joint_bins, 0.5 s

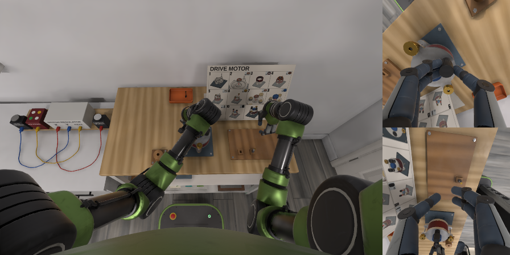R joints 18 -2 121 19 -83 153, 477 -314 1041, 0 0 -100, -98 -22 0, 20, tips 0 -19 145, 12 18 146, -12 18 147. L joints -37 13 94 -41 -102 -102, 488 0 991, -1 0 -100, 62 78 0, 19, tips 0 20 146, 12 -16 147, -12 -15 147. Torso joints 769. Base. Head 0 62. Camera 98 -1 1755, 47 0 -88, 0 -100 0

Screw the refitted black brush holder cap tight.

128 128 128 128 128 128 41 128 128 128 128 128 128 128 128 128 129 119 140 137 156 89 6 128 127 128 128 129 127 128 129 127 128 128 128 128 128 128
